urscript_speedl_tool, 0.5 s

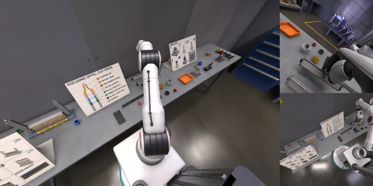R 112 675 707, -1 100 0, 59 1 -81, 0, tips 21 58 176, 33 76 178, 9 76 178, -14 61 80, -31 60 72. Base. Head -34 52. Camera 778, 0 79 61, 100 0 0

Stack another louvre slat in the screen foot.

speedl(in_tool([-0.189, 0.024, -0.072, -0.01, 0.01, -0.58]), a=5)
rq_move(255)
set_thumb([0.000, 0.000, 0.000])
set_index([0.000, 0.000, 0.000])
set_middle([0.000, 0.000, 0.000])
set_ring([0.000, 0.000, 0.000])
set_little([0.000, 0.000, 0.000])
set_base([0.000, 0.000, 0.000])
set_head([0.00, 0.00])
